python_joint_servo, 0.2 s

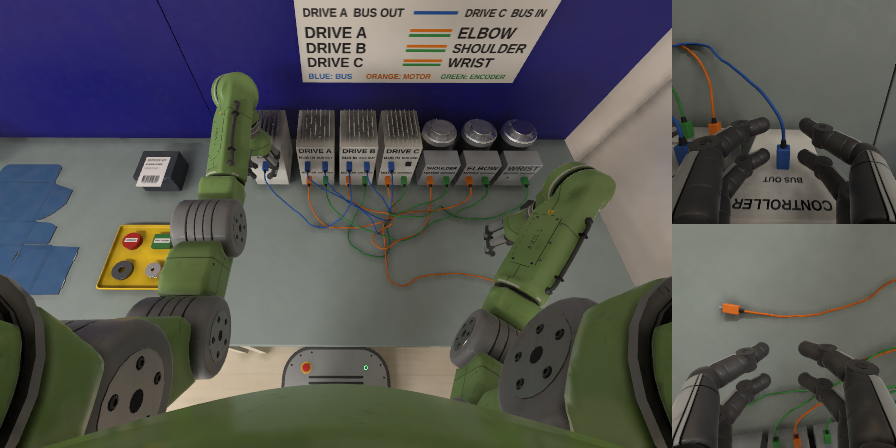R joints 35 -30 77 62 127 139 11, 387 -405 986, 2 0 -100, 16 99 0, 28, tips 18 -22 147, 18 22 147, -18 22 147, -18 -22 147. L joints 1 22 46 31 43 -123 -49, 625 211 982, 0 0 -100, 0 100 0, 28, tips 19 22 146, 18 -22 146, -18 -22 147, -18 23 147. Torso joints 819. Base. Head 0 62. Camera 100 0 1646, 47 0 -88, 0 -100 0
right.servo_j([0.607, -0.520, 1.342, 1.089, 2.221, 2.430, 0.195])
right.gripper.move(0.028)
right.move_thumb(0.018, -0.022, 0.147)
right.move_index(0.018, 0.022, 0.147)
right.move_middle(-0.018, 0.022, 0.147)
right.move_ring(-0.018, -0.022, 0.147)
left.servo_j([0.025, 0.390, 0.803, 0.543, 0.744, -2.144, -0.855])
left.gripper.move(0.028)
left.move_thumb(0.019, 0.022, 0.146)
left.move_index(0.018, -0.022, 0.146)
left.move_middle(-0.018, -0.022, 0.147)
left.move_ring(-0.018, 0.023, 0.147)
torso.move(0.819)
base.move(0.000, 0.000, 0.000)
head.move(0.002, 1.080)

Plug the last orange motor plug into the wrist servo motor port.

right.servo_j([0.654, -0.490, 1.262, 1.138, 2.217, 2.425, 0.411])
right.move_index(0.018, 0.022, 0.146)
right.move_middle(-0.018, 0.023, 0.147)
right.move_ring(-0.018, -0.022, 0.146)
left.servo_j([0.029, 0.138, 1.062, 0.629, 0.842, -2.301, -0.759])
left.move_middle(-0.018, -0.023, 0.146)
left.move_ring(-0.018, 0.023, 0.146)
